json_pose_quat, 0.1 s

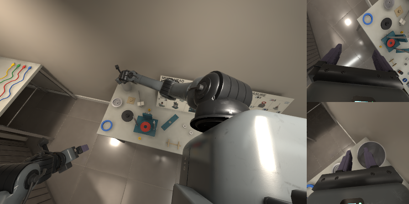R 592 -600 181, 54 -34 -77, -50 -87 3, 38. L 539 -7 396, 15 -23 -96, -75 -66 4, 94. Camera 174 -61 1007, 10 -43 -90, -97 -22 0
{"right": {"position": [0.592, -0.600, 0.181], "rotation": [0.103, 0.910, -0.237, 0.323], "gripper": 0.038}, "left": {"position": [0.539, -0.007, 0.396], "rotation": [0.073, 0.903, -0.406, 0.117], "gripper": 0.094}}

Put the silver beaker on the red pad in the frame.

{"right": {"position": [0.594, -0.600, 0.159], "rotation": [0.103, 0.910, -0.238, 0.324]}, "left": {"position": [0.540, -0.007, 0.396]}}
